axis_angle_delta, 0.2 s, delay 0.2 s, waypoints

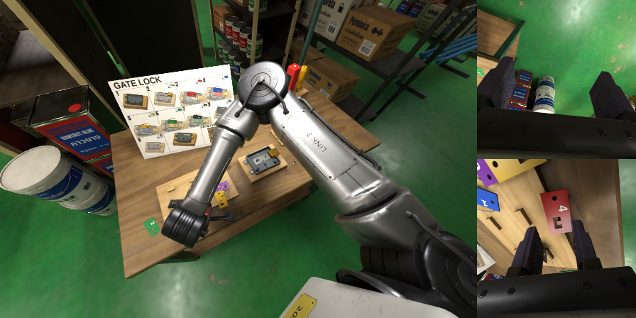R 387 -20 52, 32 -15 -94, -84 41 -35, 37. L 46 519 444, 0 0 -100, 0 100 0, 94. Base. Head -39 58. Camera 213 -44 581, 41 -34 -85, -64 -77 0

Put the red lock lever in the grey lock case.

right position: 0.3 -0.1 -1.4; rotation: -0.33 0.93 -0.14 0.1
left position: 0.0 0.0 0.0
base: 0.0 0.0 0.0
